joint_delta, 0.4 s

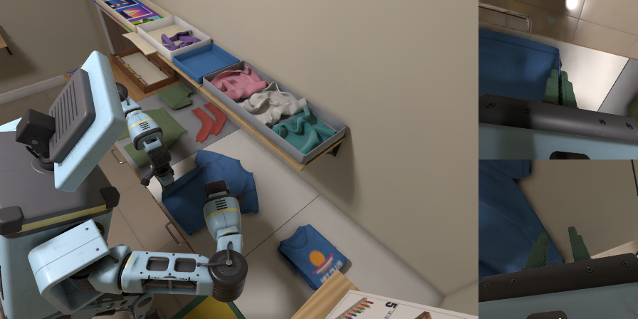R joints 111 47 -100 110 79 -75 -97, 477 -211 850, 7 3 -100, -30 -95 -5, 34. L joints 118 21 -112 113 86 -71 -87, 385 61 832, -5 3 -100, 0 100 3, 3. Torso joints 416. Base. Camera 164 -658 1831, 44 49 -75, 77 -64 3

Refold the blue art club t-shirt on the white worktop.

R491474517405503512482500 L498429499448522456513498
